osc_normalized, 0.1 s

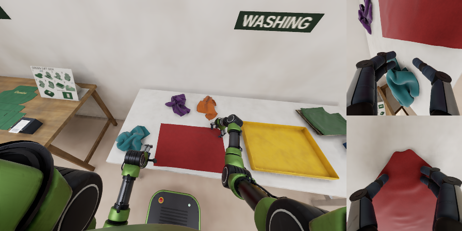R 640 -266 20, 1 -2 -100, -70 -71 1, 67, tips 0 -43 146, 12 42 147, -12 42 147. L 388 213 81, 74 -4 -67, -67 3 -74, 35, tips 0 26 145, 12 -25 146, -12 -25 146. Base. Head 8 52. Camera 107 10 862, 61 9 -79, 14 -99 0

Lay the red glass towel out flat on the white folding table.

[0.002, 0.001, -0.014, 0.000, 0.000, 0.000, -0.07, 0.000, 0.000, 0.000, 0.000, 0.000, 0.000, 0.000, 0.000, 0.000, 0.000, 0.000, 0.000, 0.000, 0.000, 0.000, 0.45, 0.000, 0.000, 0.000, 0.000, 0.000, 0.000, 0.000, 0.000, 0.000, 0.000, 0.000, 0.000, 0.000, 0.000]
